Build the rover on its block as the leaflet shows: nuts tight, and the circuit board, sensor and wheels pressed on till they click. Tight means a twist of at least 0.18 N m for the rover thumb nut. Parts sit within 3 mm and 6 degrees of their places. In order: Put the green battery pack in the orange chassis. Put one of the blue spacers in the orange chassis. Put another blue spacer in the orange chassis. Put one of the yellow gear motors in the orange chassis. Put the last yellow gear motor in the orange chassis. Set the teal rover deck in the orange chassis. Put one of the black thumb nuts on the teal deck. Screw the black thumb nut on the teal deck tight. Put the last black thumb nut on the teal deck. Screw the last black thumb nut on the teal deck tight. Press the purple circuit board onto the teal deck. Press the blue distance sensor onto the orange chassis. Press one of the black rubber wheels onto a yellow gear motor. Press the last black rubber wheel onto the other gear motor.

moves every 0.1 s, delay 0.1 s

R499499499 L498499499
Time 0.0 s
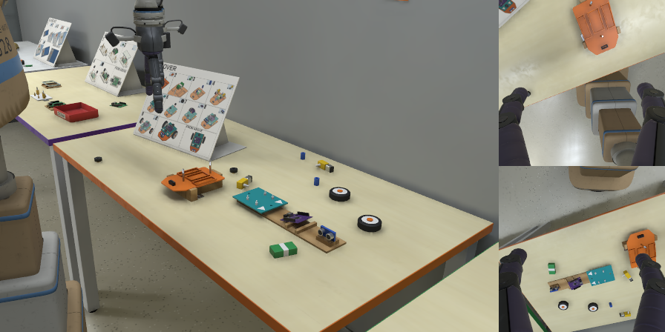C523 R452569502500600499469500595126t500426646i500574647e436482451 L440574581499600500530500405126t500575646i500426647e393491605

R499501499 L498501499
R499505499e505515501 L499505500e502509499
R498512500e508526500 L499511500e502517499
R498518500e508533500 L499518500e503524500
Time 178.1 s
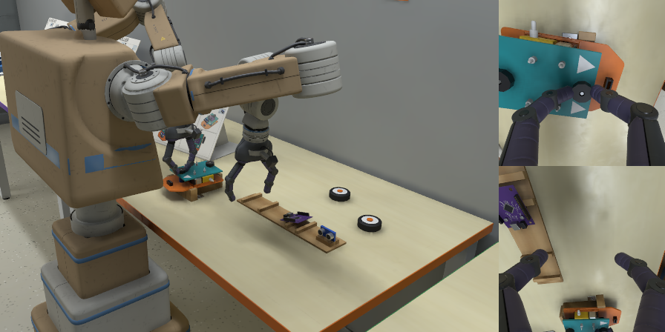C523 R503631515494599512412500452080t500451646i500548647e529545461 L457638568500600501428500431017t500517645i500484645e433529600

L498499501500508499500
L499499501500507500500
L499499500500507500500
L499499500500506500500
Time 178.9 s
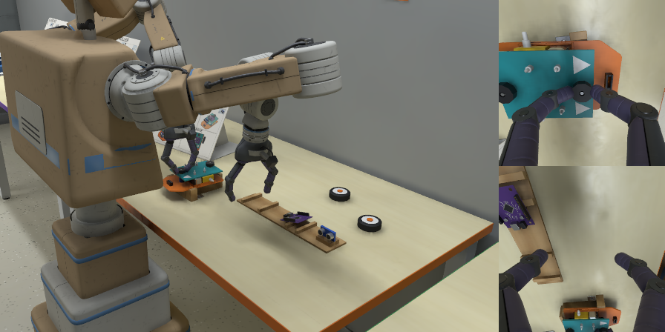C523 R503631515494599512412500452080t500451646i500548647e529545461 L457638568500600501419501441017t500517645i500484645e432528599

hold
hold
L499499500500504500500
L499499500500508500500
L499499500500510500500
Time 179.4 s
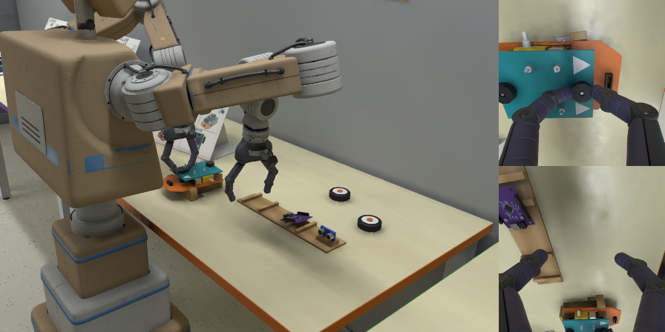C523 R503631515494599512412500452080t500451646i500548647e529545461 L457638568500600501417501444017t500517644i500484645e433528599

L499499500500510499500
hold
L499499500500503500500
hold
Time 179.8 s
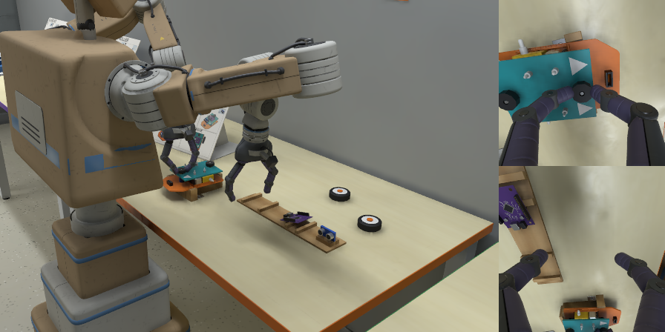C523 R503631515494599512412500452080t500451646i500548647e529545461 L457638568501600501412501453017t500517644i500484645e432528599

hold
R511501503497498498500i500499500 Lt500477489i500533482
R525504506493496495500t500504500i500493500e499494520 Lt500492497i500512496
R538507509490493493500i500497500e497489530 Lt500501500i500499500
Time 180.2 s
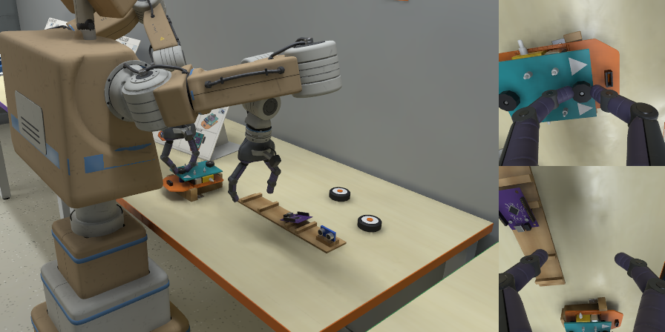C523 R507632516495599509413500450079t500451646i500547647e529545462 L457638568500600501412501453017t500517645i500483645e432528598

R545508510488492491500t500505500i500493500e494488539 Lt500503500i500497500
R546508509488492491500t500502500i500499500e494493538 Lt500503500i500496500
R540506508490493492500t500503500i500492500 L498497501500499500500t500500499i500500499
R531505506492494493500t500501500i500501500 L497487501500496500500t500501500i500498500
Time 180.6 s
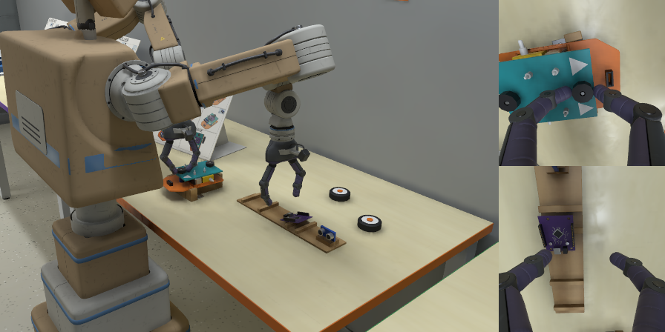C523 R526636519506600492419500441068t500456646i500541647e527541476 L457638568500600501412501453025t500521645i500480646e433528598

R520503505494496495500t500499500 L496479503499491499500t500503501i500496501
R510501503t500499500i500504500 L493482509499478499500t500504501i500495501
R503499501499500498500 L490490514498466500500t500505501i500494501
L489497516498460500500
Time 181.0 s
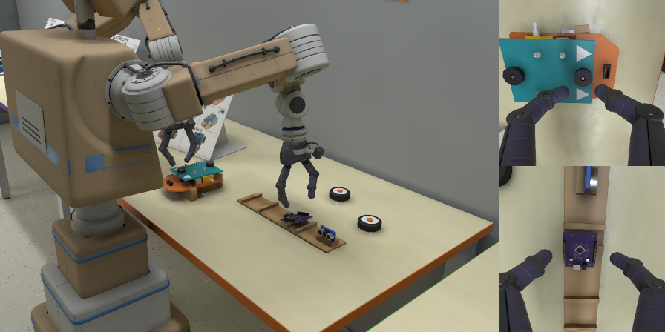C523 R534638521511598485422499437069t500456646i500542647e526542485 L455631571501600500424501434031t500524645i500477646e429524602

L488499517498457499500t500504500i500496500e489502521
R498499500 L489499517498458499500t500503500i500497500
L489498517498458500500t500503500i500497500
L488499518498458501500
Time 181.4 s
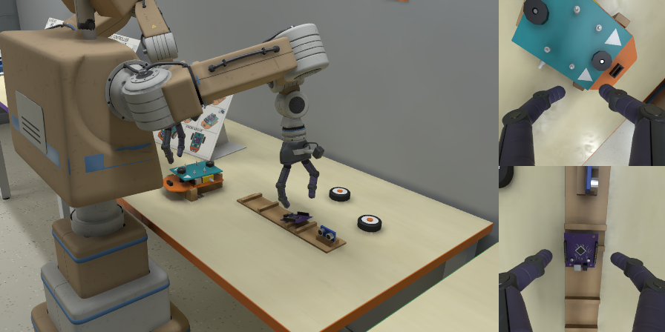C523 R534638521512598485422500438069t500456646i500543647e526542485 L450631578503600498477498403040t500529646i500472646e424524611

L488499518498458500500t500503500i500497500
L488499517498458500500
L488499517497457501500t500503500i500497500e484502518
L488499517497458501500
